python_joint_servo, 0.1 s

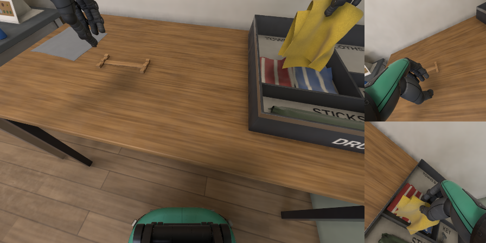R joints 112 66 -70 102 72 -91 44, 565 -325 258, 0 1 -100, 98 -21 0, 0, tips 15 39 123, 23 52 126, 4 51 125, -13 47 121, -27 49 109. L joints 137 69 -99 124 82 -72 62, 507 184 233, 8 -17 -98, -100 -1 -8, 30, tips 15 -24 125, 21 -69 125, 4 -69 126, -13 -69 122, -27 -71 109. Torso joints 160. Base. Head 0 43. Camera 179 -2 387, 55 0 -83, 0 -100 0
right.servo_j([1.962, 1.159, -1.218, 1.786, 1.265, -1.590, 0.774])
right.gripper.move(0.000)
right.move_thumb(0.015, 0.039, 0.123)
right.move_index(0.023, 0.052, 0.126)
right.move_middle(0.004, 0.051, 0.125)
right.move_ring(-0.013, 0.047, 0.121)
right.move_little(-0.027, 0.049, 0.109)
left.servo_j([2.384, 1.204, -1.725, 2.168, 1.424, -1.250, 1.086])
left.gripper.move(0.030)
left.move_thumb(0.015, -0.024, 0.125)
left.move_index(0.021, -0.069, 0.125)
left.move_middle(0.004, -0.069, 0.126)
left.move_ring(-0.013, -0.069, 0.122)
left.move_little(-0.027, -0.071, 0.109)
torso.move(0.160)
base.move(0.000, 0.000, 0.000)
head.move(-0.001, 0.749)

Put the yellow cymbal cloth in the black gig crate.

right.servo_j([1.963, 1.158, -1.218, 1.788, 1.264, -1.592, 0.776])
right.move_thumb(0.018, 0.058, 0.116)
right.move_index(0.020, 0.040, 0.120)
right.move_middle(0.004, 0.045, 0.122)
right.move_ring(-0.013, 0.048, 0.121)
right.move_little(-0.027, 0.050, 0.109)
left.servo_j([2.384, 1.207, -1.725, 2.170, 1.425, -1.250, 1.085])
left.move_index(0.021, -0.070, 0.126)
left.move_little(-0.027, -0.072, 0.109)
base.move(-0.003, -0.048, 0.019)
